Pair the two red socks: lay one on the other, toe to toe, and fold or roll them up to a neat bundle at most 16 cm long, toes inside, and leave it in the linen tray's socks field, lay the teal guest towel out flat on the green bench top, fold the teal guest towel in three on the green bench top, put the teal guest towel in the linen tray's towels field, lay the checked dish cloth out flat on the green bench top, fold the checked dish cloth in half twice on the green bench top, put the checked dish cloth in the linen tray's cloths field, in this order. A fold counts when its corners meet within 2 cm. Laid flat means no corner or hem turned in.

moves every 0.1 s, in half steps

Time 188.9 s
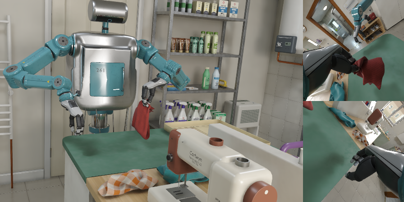C512 R425614591500600500567500426035t515522624i521572626m504572626e341566636 L502586623486598488575519564000t515461625i521447626m505451626e548567707

L492524471
L496526476501498498500
L500526482
L503526488500500500500
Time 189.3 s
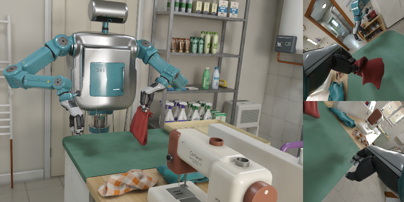C512 R425614591500600500567500426035t515522624i521572626m504572626e341566636 L501592619487598489575517564000t515461625i521447626m505451626e545568703

L506530492497500501500
L506534492
L506538492497500501500
L505538494496500503500
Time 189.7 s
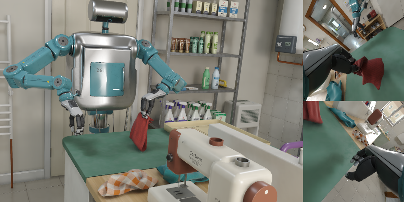C512 R425614591500600500567500426035t515522624i521572626m504572626e341566636 L502599617486598487575519564000t515461625i521447626m505451626e544571704

L505536498498500504500
L508532502496500503500
L512534503496500505500
L521534508496500505500
